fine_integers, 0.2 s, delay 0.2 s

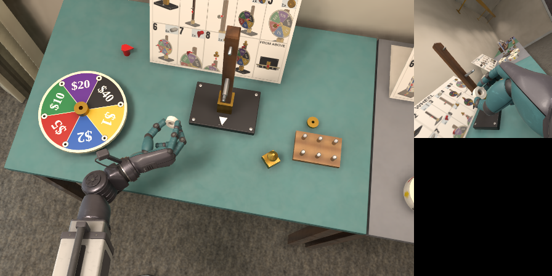R 696 -14 193, 99 -8 -15, -5 -99 16, 24, tips 15 27 122, 25 66 123, 6 66 123, -8 29 64, -17 31 56. Base. Camera 380 -190 1131, 31 8 -95, 24 -97 0
69604,-1415,19311,22641,993,19406,2393,1532,2737,12154,2453,6623,12319,598,6637,12262,-816,2860,6417,-1718,3126,5632,0,0,0

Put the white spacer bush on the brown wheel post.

73103,-10119,21999,20188,2637,21974,933,1732,4535,11552,2152,5524,12019,584,5854,11971,-835,2866,6258,-1667,3136,5725,-1,0,0
